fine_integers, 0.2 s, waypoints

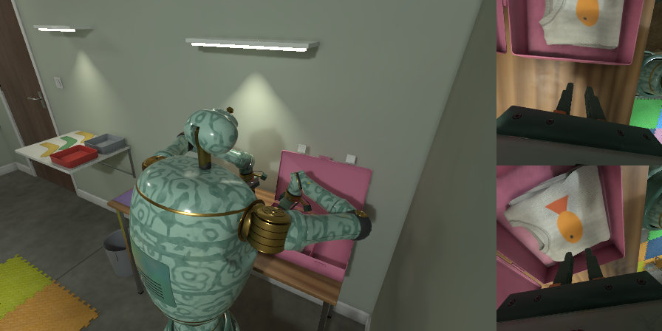R 448 -76 125, -6 25 -97, -100 -2 6, 23. L 446 96 126, -6 -25 -97, -100 -2 6, 23. Base. Camera -388 -537 877, 70 55 -47, 62 -78 1
44812,-7567,12465,-21321,20992,3326,2345,44608,9572,12617,20888,-20273,2006,2287,0,0,0

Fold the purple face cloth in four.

45690,-5276,12326,-21048,21637,3321,2345,46099,12781,12441,20537,-20640,1391,2687,1,-16,0
